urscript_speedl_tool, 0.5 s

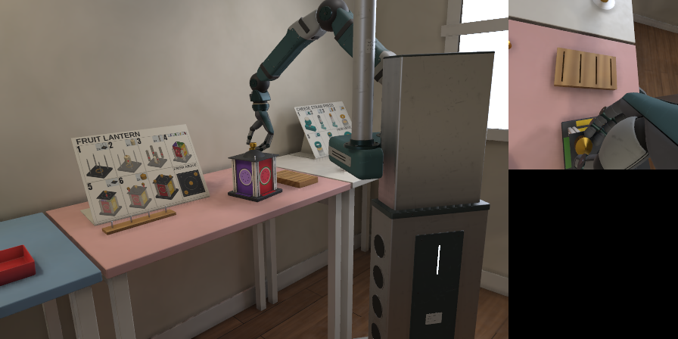R -14 259 1458, -60 80 0, 80 60 0, 25, tips 15 27 124, 22 67 125, 4 67 125. Base. Camera 437, -1 24 97, 100 4 0

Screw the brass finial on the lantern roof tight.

speedl(in_tool([0.009, -0.007, 0.006, 0.00, -1.08, -1.44]), a=5)
rq_move(178)
set_thumb([0.000, 0.000, 0.000])
set_index([-0.001, -0.001, 0.000])
set_middle([0.000, 0.000, 0.000])
set_base([0.000, 0.000, 0.000])
